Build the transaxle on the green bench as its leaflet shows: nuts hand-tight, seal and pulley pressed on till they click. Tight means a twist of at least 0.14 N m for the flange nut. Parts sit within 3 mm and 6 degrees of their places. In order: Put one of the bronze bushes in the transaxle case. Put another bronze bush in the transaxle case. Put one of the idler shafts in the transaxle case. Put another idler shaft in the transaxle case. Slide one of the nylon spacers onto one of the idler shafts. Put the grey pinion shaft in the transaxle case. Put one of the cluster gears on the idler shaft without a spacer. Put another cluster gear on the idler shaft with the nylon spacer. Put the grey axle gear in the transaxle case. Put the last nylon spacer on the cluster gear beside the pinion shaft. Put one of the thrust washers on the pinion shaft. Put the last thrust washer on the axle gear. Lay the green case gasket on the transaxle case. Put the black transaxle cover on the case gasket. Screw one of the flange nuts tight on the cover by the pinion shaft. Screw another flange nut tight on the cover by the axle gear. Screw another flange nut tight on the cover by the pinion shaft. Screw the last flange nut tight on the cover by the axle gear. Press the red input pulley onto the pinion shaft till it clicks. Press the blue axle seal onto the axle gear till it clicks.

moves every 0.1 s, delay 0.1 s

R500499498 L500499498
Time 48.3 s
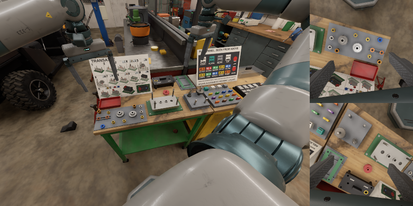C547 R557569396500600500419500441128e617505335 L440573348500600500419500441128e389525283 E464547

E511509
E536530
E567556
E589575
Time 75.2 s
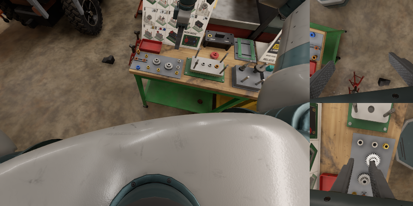C569 R527606379500600499476499403036e603539348 L409566373500600500401500483128e366519303 E490569

R434515519
R433514519e431508521
R433513520
R434513519
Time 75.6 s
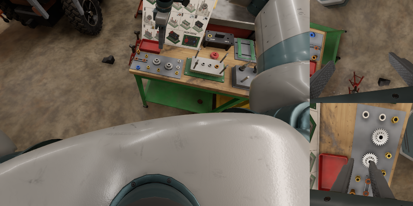C569 R505611385500600499476499403036e582542356 L409567373500600500401500483128e366519303 E490569

R437514518
R446516516
R456517514
R463518513
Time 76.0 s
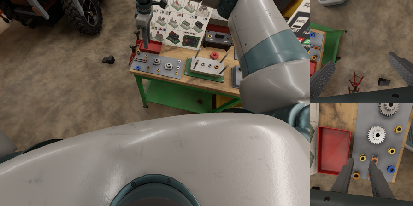C569 R487616391500600499476499403036e566545358 L409567373500600500401500483128e366519302 E490569

R467518512e457510499
R474521509
R482524505
R491519502
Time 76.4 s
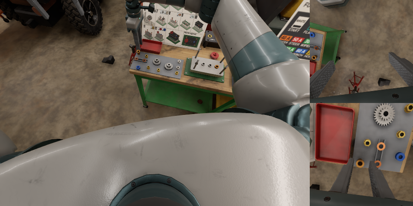C569 R475623395500600499476499403036e550549358 L409567373500600500401500483128e366519302 E490569

hold
hold
hold
hold
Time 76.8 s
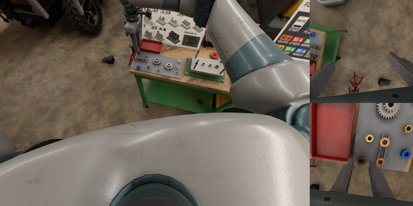C569 R473627396500600500476500403036e549551357 L409567373500600500401500483128e366519302 E490569

hold
hold
R502499499
R503499499
hold
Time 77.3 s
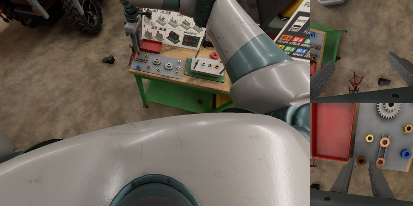C569 R473627396500600500476500403036e549551357 L409567373500600500401500483128e366519302 E490569

R503499499
hold
hold
hold
R500505500
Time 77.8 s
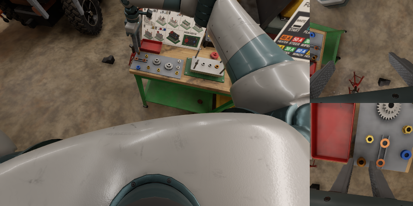C569 R474627396500600500476500403036e550551358 L409567373500600500401500483128e366519302 E490569

R500510500
R499514500
R500514499
R500510498
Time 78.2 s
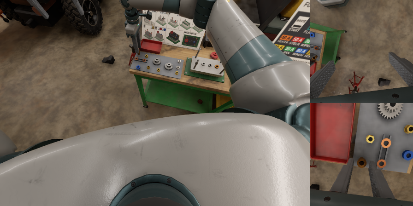C569 R473629396500600500476500403036e549553357 L409567373500600500401500483128e366519303 E490569

hold
hold
hold
R501499500500500500464
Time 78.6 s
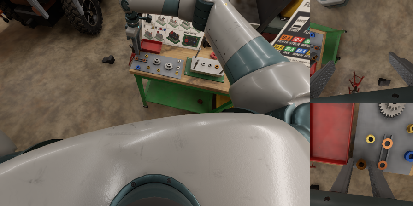C569 R473632396500600500476500403036e549554357 L409567373500600500401500483128e366519302 E490569

hold
hold
R501499499
hold
